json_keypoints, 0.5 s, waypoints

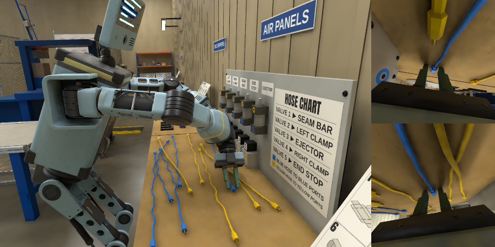R 574 -300 17, -3 -64 -77, 100 -4 0, 25. L 622 314 16, 7 64 -77, -99 12 0, 25. Base. Camera 331 -1044 466, 10 96 -26, 99 -11 -3
{"right": {"points": [577.4, -223.1, 109.4, 551.9, -299.1, 17.4, 596.5, -301.0, 17.4]}, "left": {"points": [612.9, 236.9, 108.3, 599.2, 316.1, 16.4, 644.0, 310.9, 16.3]}, "base": [0.0, 0.0, 0.000]}

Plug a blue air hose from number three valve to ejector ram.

{"right": {"points": [577.2, -223.0, 109.2, 562.6, -299.5, 17.1, 585.4, -300.5, 17.2]}, "left": {"points": [612.4, 237.0, 108.1, 609.8, 314.9, 16.1, 632.5, 312.2, 16.0]}}
